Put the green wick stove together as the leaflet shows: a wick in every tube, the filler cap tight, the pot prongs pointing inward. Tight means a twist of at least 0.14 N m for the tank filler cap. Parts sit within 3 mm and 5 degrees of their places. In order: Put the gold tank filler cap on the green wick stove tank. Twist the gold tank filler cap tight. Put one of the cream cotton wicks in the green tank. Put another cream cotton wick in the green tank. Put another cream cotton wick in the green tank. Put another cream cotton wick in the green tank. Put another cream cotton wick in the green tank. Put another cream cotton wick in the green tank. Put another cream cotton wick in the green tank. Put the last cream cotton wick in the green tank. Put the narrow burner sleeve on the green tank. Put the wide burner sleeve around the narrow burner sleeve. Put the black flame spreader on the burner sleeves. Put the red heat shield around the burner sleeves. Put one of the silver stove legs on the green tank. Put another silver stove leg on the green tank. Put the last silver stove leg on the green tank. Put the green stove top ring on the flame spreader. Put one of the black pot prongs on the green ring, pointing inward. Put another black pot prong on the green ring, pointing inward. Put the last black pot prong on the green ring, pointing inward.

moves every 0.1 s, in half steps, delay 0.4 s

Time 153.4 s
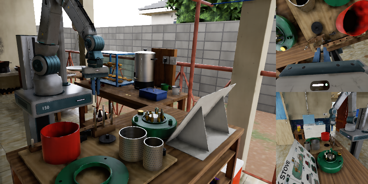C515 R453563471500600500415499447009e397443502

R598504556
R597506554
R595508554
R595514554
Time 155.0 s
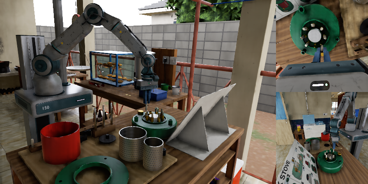C515 R512584503500600500415500447009e444470510

R504526497
R502530498
R500524500
hold
R500504500
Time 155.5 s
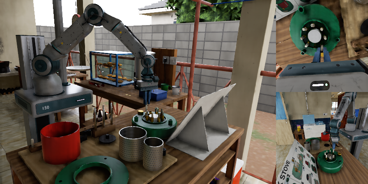C515 R513585503500600500415500447009e444471510

hold
hold
hold
R500512500
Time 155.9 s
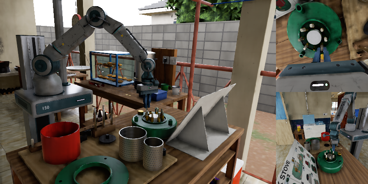C515 R513590503500600500415500447009e447473510

R500524500
R500528500
R500520500
R498512500
R500504500500500500512
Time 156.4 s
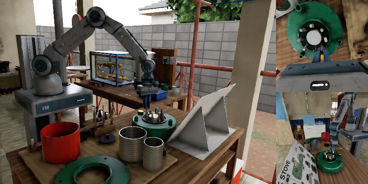C515 R513592503500600500415500447009e447474510

hold
hold
hold
hold
